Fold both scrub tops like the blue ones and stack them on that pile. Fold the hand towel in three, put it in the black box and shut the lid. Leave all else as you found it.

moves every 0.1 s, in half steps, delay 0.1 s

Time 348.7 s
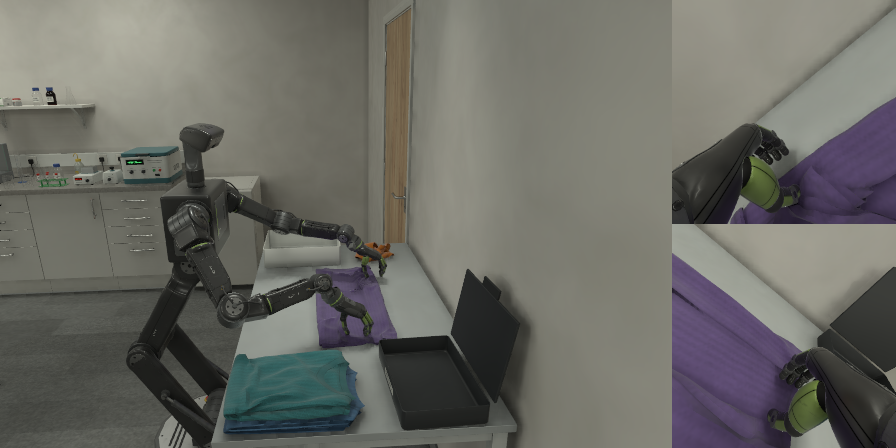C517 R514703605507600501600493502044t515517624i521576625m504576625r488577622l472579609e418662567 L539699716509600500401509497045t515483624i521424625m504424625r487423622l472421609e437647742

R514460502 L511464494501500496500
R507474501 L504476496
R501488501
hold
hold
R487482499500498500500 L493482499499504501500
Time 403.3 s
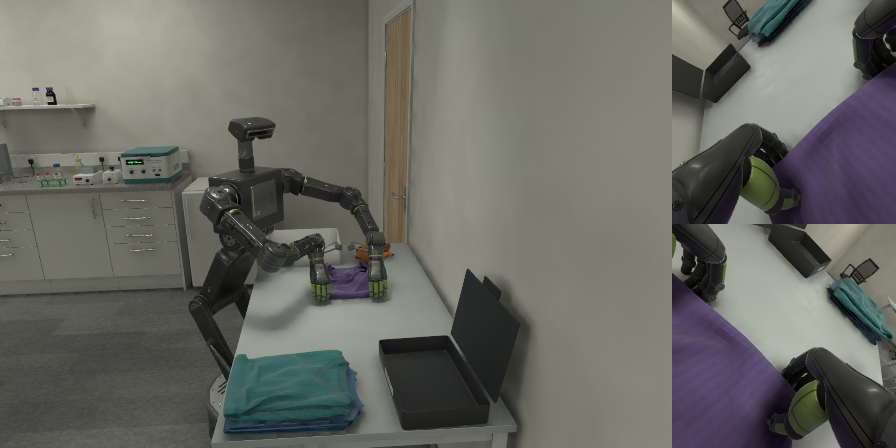C517 R484707682498599512525512404037t515513624i521565625m504565625r488565622l472567609e440646636 L534707685501599512502488599038t515487624i521432625m504434625r487434621l472430609e514628769

R496504499i500495500m500495500r500495500l500495500 Li500504500m500505500r500504500l500506500
Ri500495500m500495500r500495500l500495500 Li500504500m500505500r500504500l500506500
Ri500494500m500495500r500495500l500495500 Li500504500m500505500r500504500l500506500
R497504500i500494500m500495500r500495500l500495500 Li500505500m500505500r500504500l500506500
Ri500493500m500495500r500495500l500495500 Li500505500m500506500r500504500l500506500
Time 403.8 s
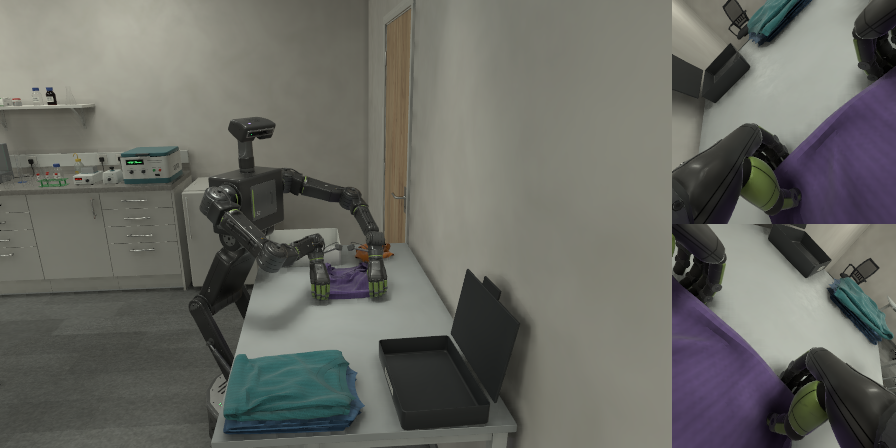C517 R484707681498599512525512404031t515512624i521559626m504558626r488557622l472559609e440646636 L534707685501599512502488599033t515487624i521438625m504441626r487440621l472439610e514628769

Ri500493499m500494499r500495500l500495500 Li500505500m500506500r500505500l501506500
R496506502i500492499m500494499r500495500l500495500 Li500505500m500506500r500505500l501506500
Ri500493498m500494499r500495500l501495500 Li500506500m500507499r500505500l501506500
Ri500494498m500495500r500495500l501495500 Li500506500m500507499r500505500l500506500
Ri500496499m500495500 Li500507499m500506499r500505500
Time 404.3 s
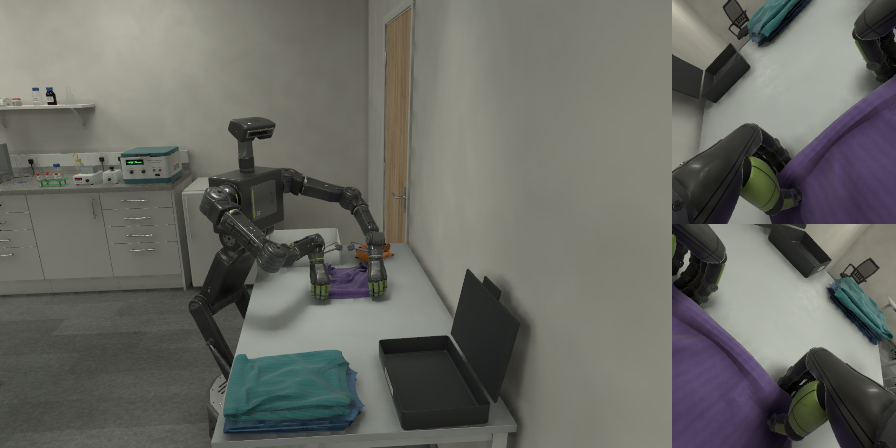C517 R484708681498599512525512404023t515512624i521550625m504551625r488550622l472552609e440646636 L534707685501599512502488599026t515487625i521445626m504448626r487447622l473448610e514628769

Rt501512500m500500499 Li500507499r500505500
R496504502t501522498i499493498m500498498 Lt500491500i500504499m500502499r500504500
R497502500t503536492i498486493m501494496 Lt501480498i499506498m501504498
R497502497t505546484i497479489m501489495 L497504503t502467493i498513495m501508496
Rt505542484m501489495 L497502503t504455485i498520490m501512493
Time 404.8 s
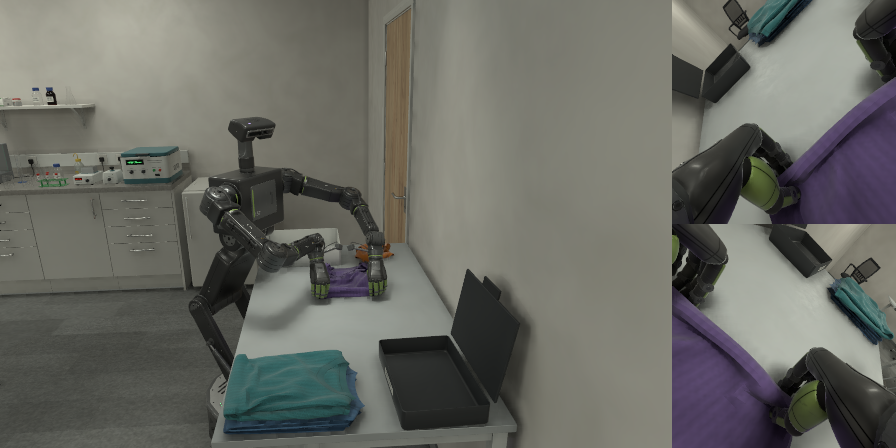C517 R484707682498599512525512404009t515522624i521545624m504548624r488548622l473549609e440646636 L534707685501599512502488599016t515482625i521451625m504452626r487452622l472451610e514628769

Rt504540484m500489495 Lt505458484i498520490
Rt504541484 Li498519489
Rt505541483m500489494
Rt505542483 Lt504462484
hold
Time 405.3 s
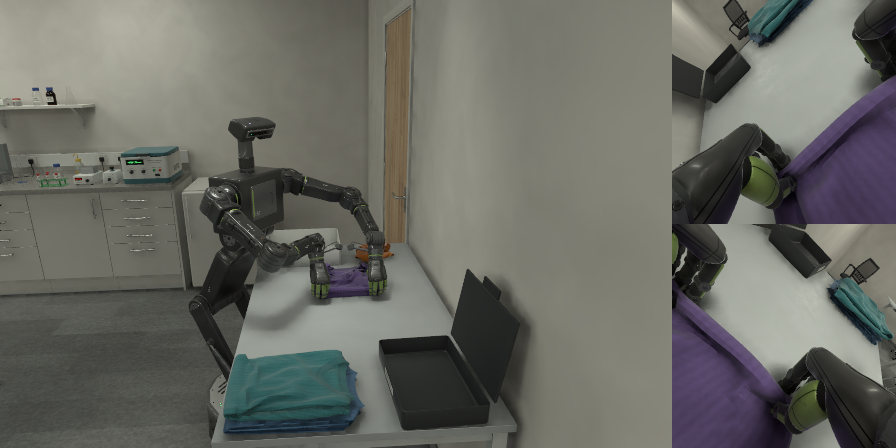C517 R484707682498599512525512404006t515525624i521545624m505547625r488548622l473549609e440646636 L534707685501599511502489599003t515472623i521454624m506454625r487453622l472451610e514628769

Rt505542482
R497500497 L499500501m499511494
R496492499497500500500 L497494503497500500500
R496482502493500499500 L497482503494500500500
R496470504491498497500 L497470506494500500500t504463483
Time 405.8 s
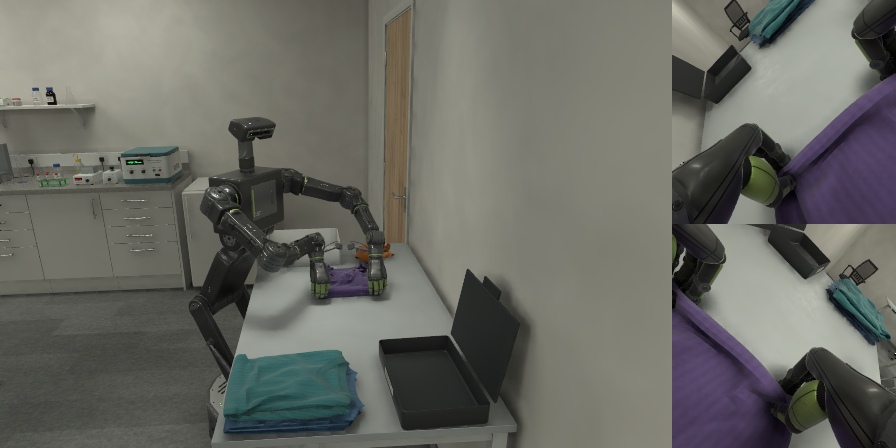C517 R484706682498599511525511404006t515526624i521546624m504547625r488548622l473549609e440646636 L534706685501599510502490599003t515470624i522453624m503453625r487452622l472451610e514627770

R496462504491498497500e519478507 L497460506493502502500
R497460506493500499500e526464505 L497458509492502500500
R497462506493500499500e529458508 L497460506492500500500
R499462504493500499500e526462508 L497460506493500502500
R497466503493500499500e520468508 L497464506494502500500
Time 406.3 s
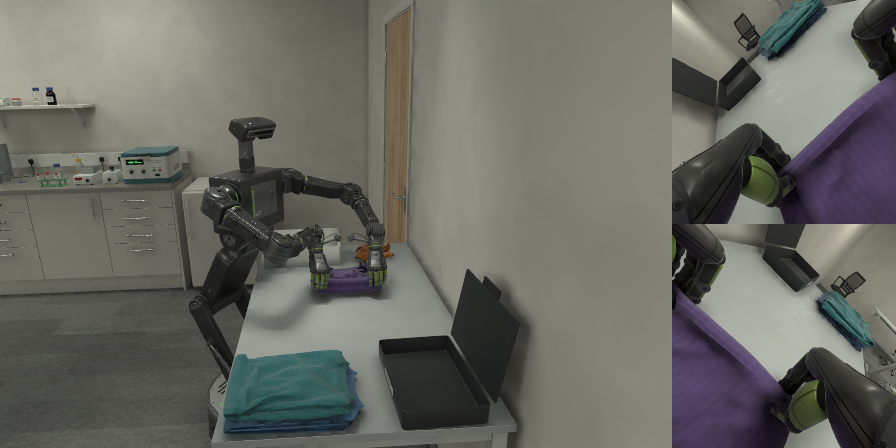C517 R484697683500600503526503403005t515526624i521546624m504548625r488548622l473549609e446639638 L534697687500600503503497600002t515470624i522453624m503452626r487452622l472451610e515624777

R497472500494500500500e517470505 L497472503494502500500
R497482500e513476504 L499480501
R497492500497500500500
hold
R499498499500500500500
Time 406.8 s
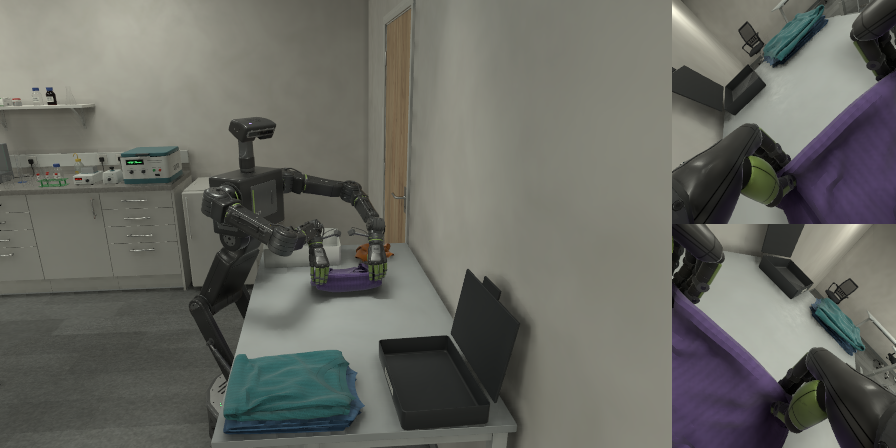C517 R484692683500600499526499403005t515526624i521546624m503548626r488548622l473549609e449633639 L534692688500600500504500600002t515470624i522453624m503453626r487452622l472451610e515622780

L496498499
hold
hold
hold
R496482504499500499500e511478505 L497482506496498499500
R499464510496498499500e523452511 L497464511493498499500
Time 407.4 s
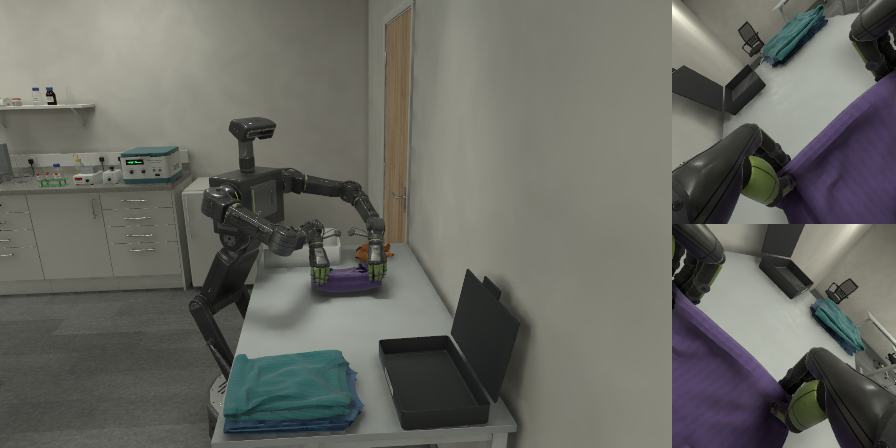C517 R484692683500600499526499403005t515526624i521546624m503548626r488548622l473549609e450633639 L534692688500600500504500600002t515470624i522453624m503453626r487452622l472451610e515622780

R500444514491496497500e532426519 L502442518490496499500
R500430514487496499500e533412526 L501430523487494499500
R500422511487494499500e528406526 L499424524486494498500
R502422507487494499500e521408528 L499424521486494498500
R506422500486490498500m502488493e511412524 L502424518486490498500
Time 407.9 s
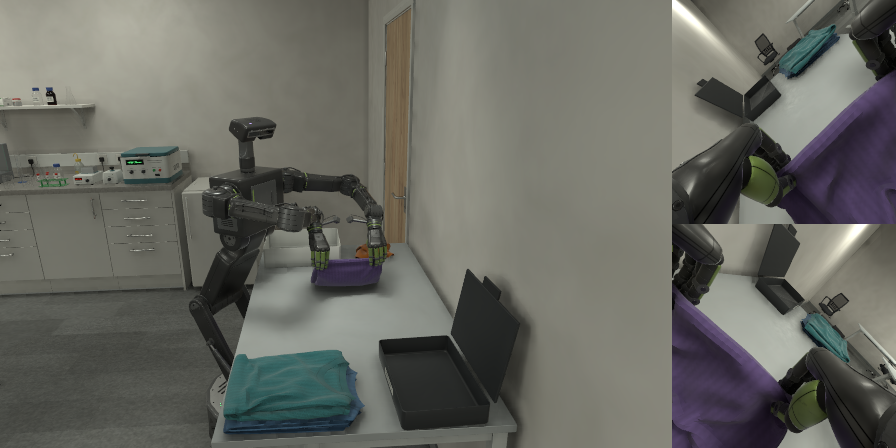C517 R485675686502599490530490405005t515527624i521547624m503548626r488548622l473549609e457613644 L535675693502599489499511599002t515470624i522453624m503452626r487452622l472451610e514617791

R508422494484486496500e505416521 L503424517484486496500
R511424488484486496500e497424511 L506426514484486496500
R515426484484486496500e492432503 L509428511486486498500
R518426478484484496500e487436499 L509426508484484496500
R516430474486482495500e483442492 L506428505486482495500
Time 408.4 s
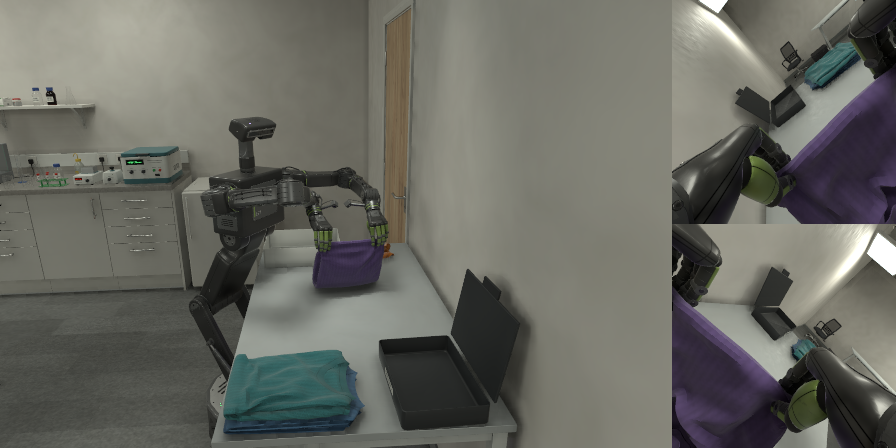C517 R489655683507597476540475412005t516527624i521547625m503548626r488548622l473549609e457592648 L537655696507597475487525596002t515470624i522453624m503452626r487452622l472451610e510611803

R515434470487480493500e478452479 L501430501486480495500
R515436464487478493500e471446475 L498432496487478493500
R514436459487478493500e461432474 L496436493489478495500
R513438454489478495500e455438469 L495440490489478495500
R516442451490478493500e454454459 L497444489490478493500
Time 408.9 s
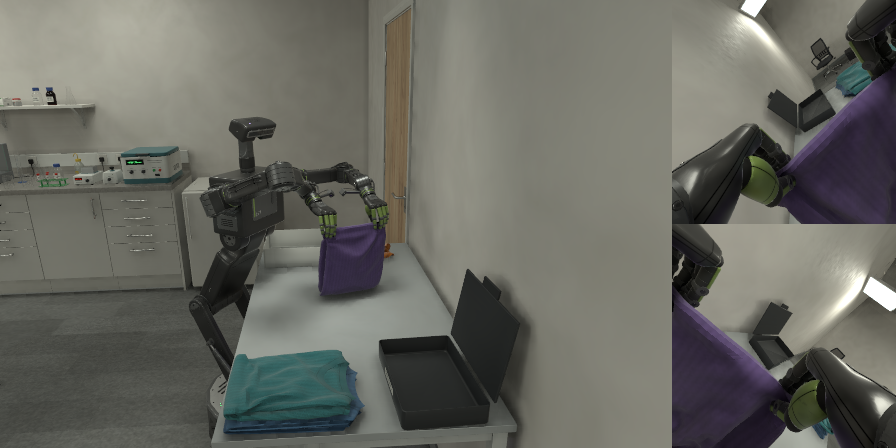C517 R494638674518593467555463425005t517528624i521548625m503548626r488548622l473549609e450575643 L538638696518592466471538588002t514470624i522453624m502452626r487452622l472451610e508606808

R518446449490478493500e452464455 L497446486490478493500
R520450447490476493500 L497448483490476493500
R518452446490474493500 L498452482491474495500
R517452444491474492500 L494452480493472493500
R515452443494472492500 L488452478493472493500
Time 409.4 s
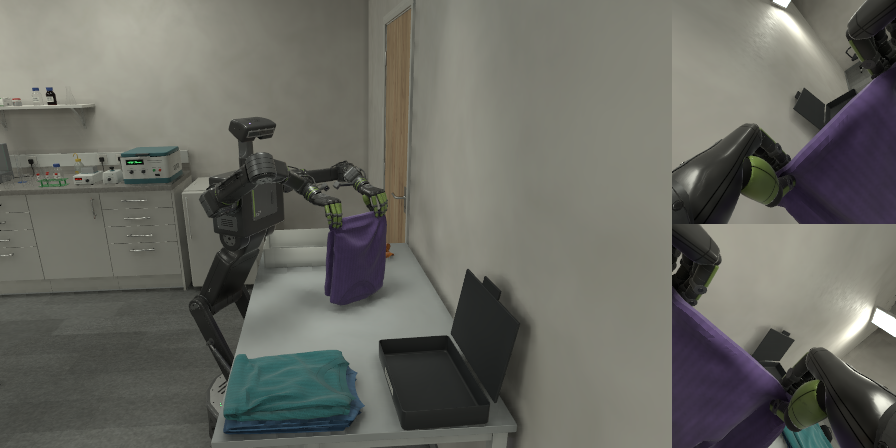C517 R501624660531588464567453443005t518528624i521548625m503548626r488548622l473549609e436566630 L539624692531588464455547576002t514470623i522453624m502452626r487452622l472451610e509604805

R517454442494472492500 L487452473493472493500
R518456440494472492500e426502444 L482454469496472493500
R520460439496472493500e426510447 L479458467496472493500
R518462440496472493500e428516451 L481458468496472493500
R516470449496478493500 L482468472496478493500
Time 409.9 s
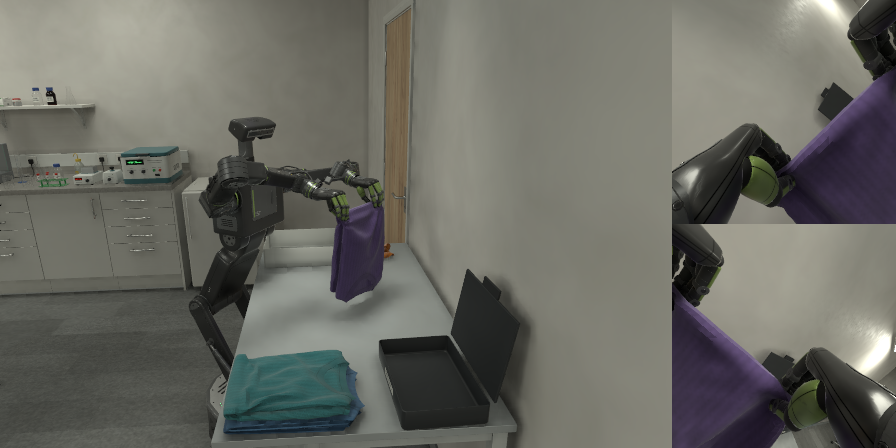C517 R507613644545584469576446464004t519529624i522549625m503548626r488548622l473549609e417565614 L536612684545584468440554559002t514470623i522453624m502452626r487452622l472451610e515600791

R512478464497484494500 L485478481496484496500e506480453
R508486483 L491488492499490499500e504486476
hold
R499496504
hold
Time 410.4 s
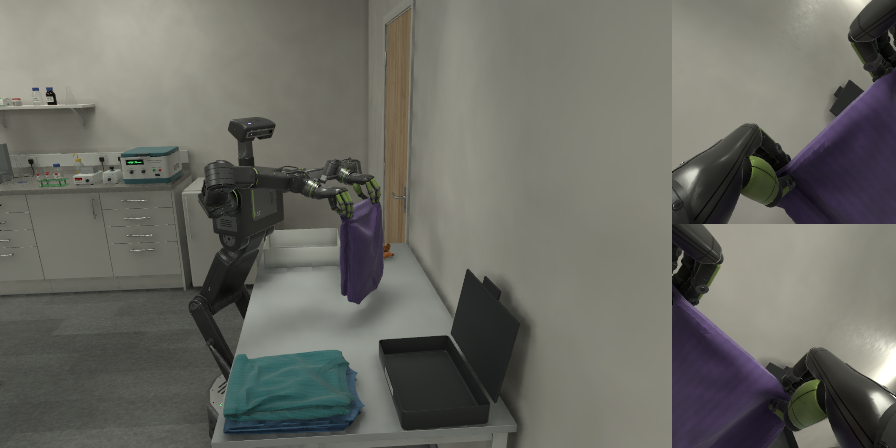C517 R509609637550582472578444473004t519529624i522549625m503548626r488548622l473549609e408568609 L534608681550582472436557552002t513470623i522453624m502452626r487452622l472451610e516596780

hold
hold
hold
hold
hold
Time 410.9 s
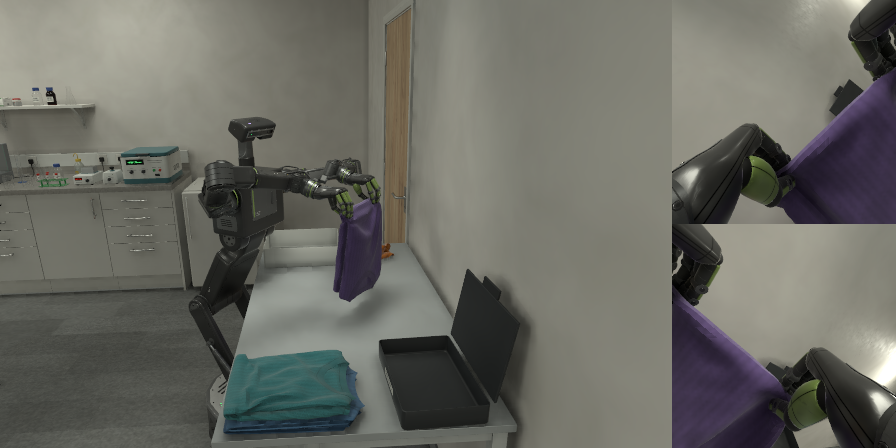C517 R509609637550582472578443473004t519529624i522549625m503548626r488548622l473549609e408568609 L534609681550582472436557552002t513470623i522453624m502452626r487452622l472451610e516596780

hold
hold
hold
hold
hold
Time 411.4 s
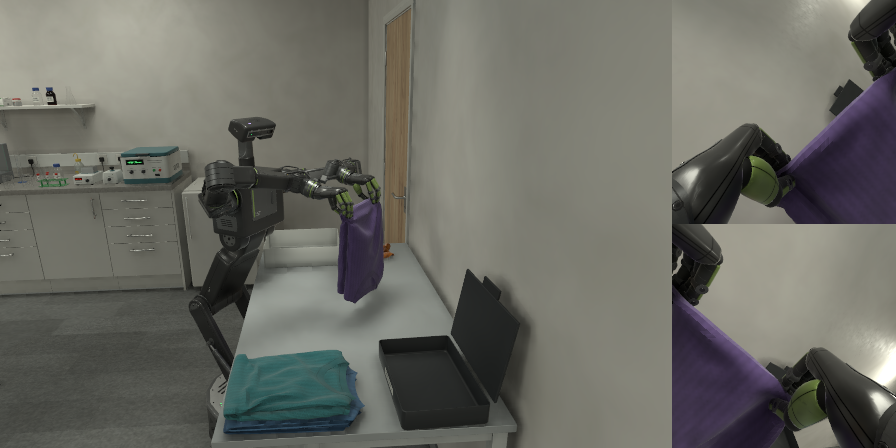C517 R509609638550582472578444473004t519529624i522549625m503548626r488548622l473549609e408568609 L534609681550582472436557552002t513470623i522453624m502452626r487452622l472451610e516596780

hold
hold
hold
hold
hold
hold
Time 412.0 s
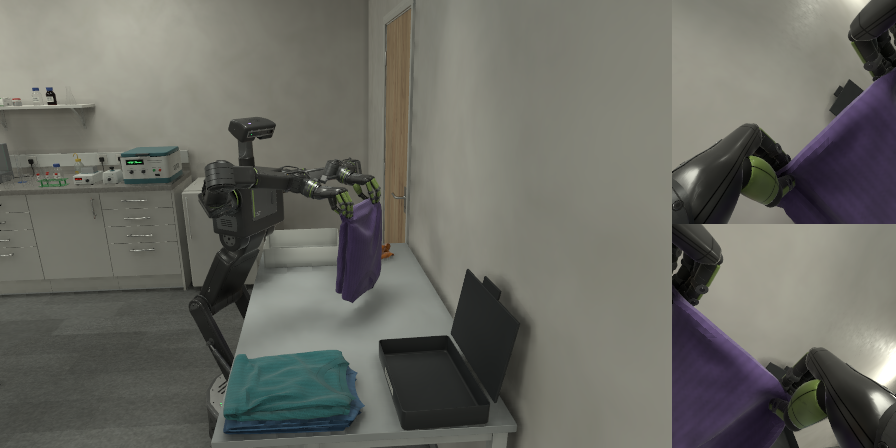C517 R509609638550582472578444473004t519529624i522549625m503548626r488548622l473549609e408568609 L534609681550582472436557552002t513470623i522453624m502452626r487452622l472451610e516596780

hold
hold
hold
hold
hold
